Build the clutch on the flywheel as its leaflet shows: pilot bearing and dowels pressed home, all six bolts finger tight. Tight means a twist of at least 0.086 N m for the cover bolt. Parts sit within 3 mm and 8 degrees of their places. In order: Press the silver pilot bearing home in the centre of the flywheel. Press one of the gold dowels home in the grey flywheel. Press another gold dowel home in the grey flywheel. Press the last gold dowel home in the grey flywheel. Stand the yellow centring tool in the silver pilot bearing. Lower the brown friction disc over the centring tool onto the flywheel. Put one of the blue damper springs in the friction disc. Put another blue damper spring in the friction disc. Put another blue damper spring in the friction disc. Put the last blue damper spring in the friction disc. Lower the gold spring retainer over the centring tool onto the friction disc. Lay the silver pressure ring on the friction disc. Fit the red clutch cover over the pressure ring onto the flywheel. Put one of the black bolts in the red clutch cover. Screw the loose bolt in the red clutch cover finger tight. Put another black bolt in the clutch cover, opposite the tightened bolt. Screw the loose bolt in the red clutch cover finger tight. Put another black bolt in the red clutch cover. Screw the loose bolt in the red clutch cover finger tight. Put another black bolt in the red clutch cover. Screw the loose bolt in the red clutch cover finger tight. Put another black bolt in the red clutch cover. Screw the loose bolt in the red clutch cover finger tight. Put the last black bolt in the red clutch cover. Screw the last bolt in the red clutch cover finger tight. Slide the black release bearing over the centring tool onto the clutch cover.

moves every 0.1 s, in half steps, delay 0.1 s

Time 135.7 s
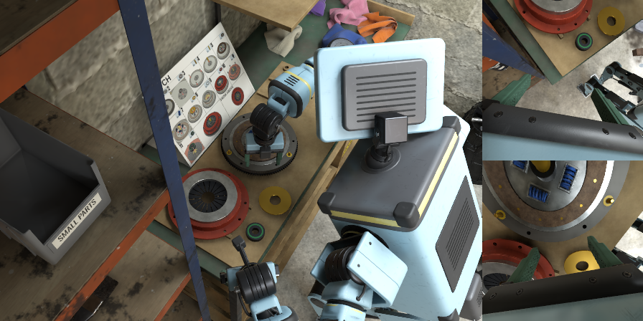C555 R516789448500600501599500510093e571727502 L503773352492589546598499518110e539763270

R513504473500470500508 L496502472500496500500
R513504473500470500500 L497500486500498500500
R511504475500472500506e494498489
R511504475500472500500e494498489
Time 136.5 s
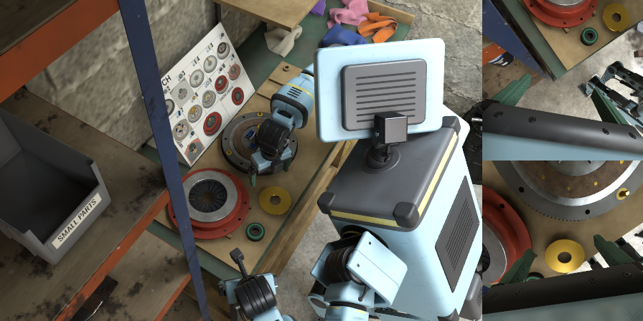C555 R521791436500600501587500549108e567728498 L502773347491588547598499520110e545766268

R512514469500490500500
R510516469500490500500
R510516469500492500500
R510514469500492500500
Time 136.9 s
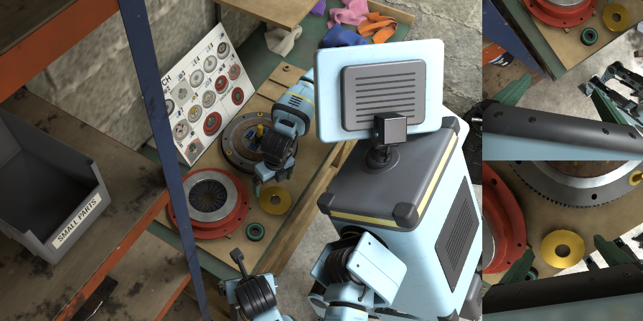C555 R523794430500600501583500555108e565730495 L502773347491588547598499520110e545766268

R510514471500492500500
R511514473500492500500
R510512480500494500500
R506506489
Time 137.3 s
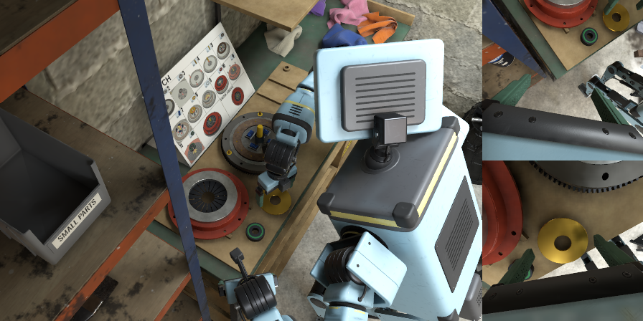C555 R525797424500600501580500560108e562731491 L502773347491588547598499520110e545766268

hold
hold
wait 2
R500504500
R500510500
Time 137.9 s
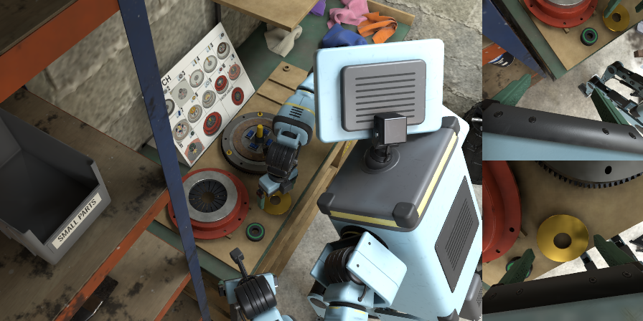C555 R526798423500600501580500561108e562731490 L502773347491588547598499520110e545766268

R500514502
R500516502
R500516500
R500516500
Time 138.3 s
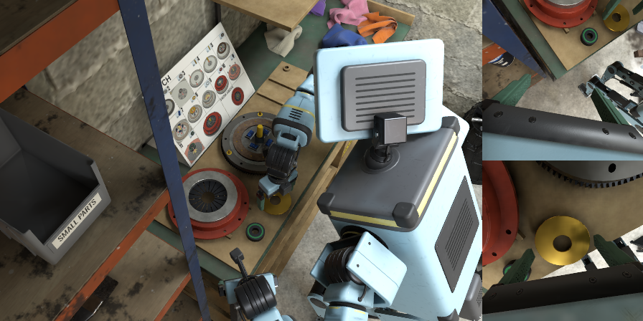C555 R526801423500600501580500561108e561733490 L502773347491588547598499520110e545766268

R500514500
R500514500
R498514500
R498510500
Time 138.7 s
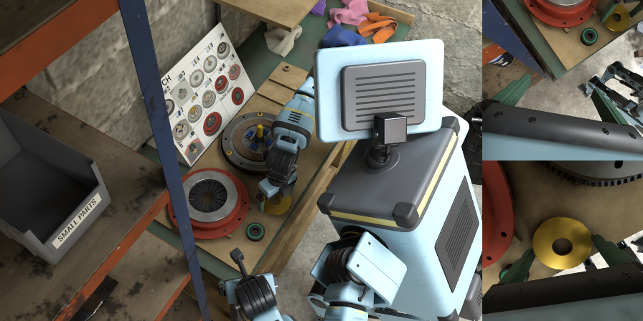C555 R526804423500600501580500561108e561734490 L502773347491588547598499520110e545766268

R500506500
hold
hold
R500500500500498500460
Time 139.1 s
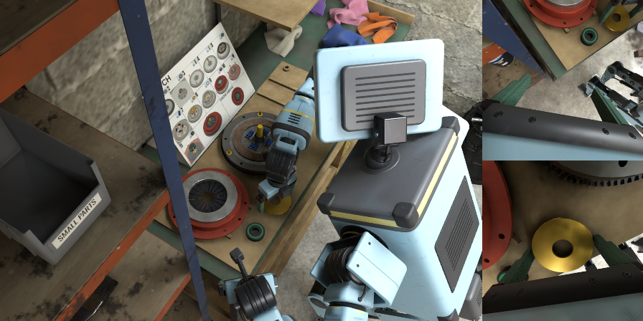C555 R525805423500600501580500561108e560735490 L502773347491588547598499520110e545766268

R500500500500498500460
R500500500500500500460
R500498500500502500460
R500498500500500500490
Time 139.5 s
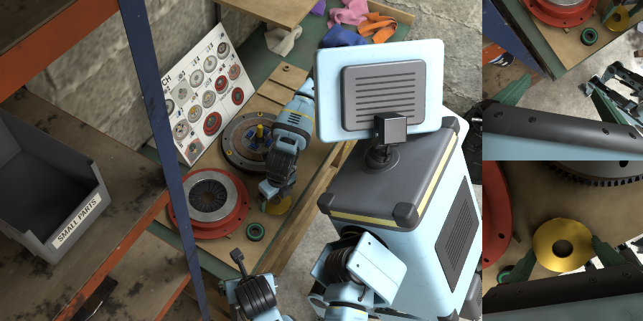C555 R526805423500600501579500561096e560735490 L502773347491588547598499520110e545766268

R500500500500500500490
R500500500500500500490
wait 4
R498486500
R498474502
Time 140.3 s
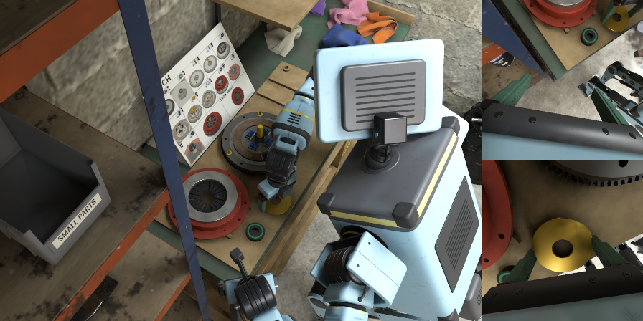C555 R525805423500600501579500561096e560735490 L502773347491588547598499520110e545766268

R500458500e508472500
R500448500
R498442502
R498444509
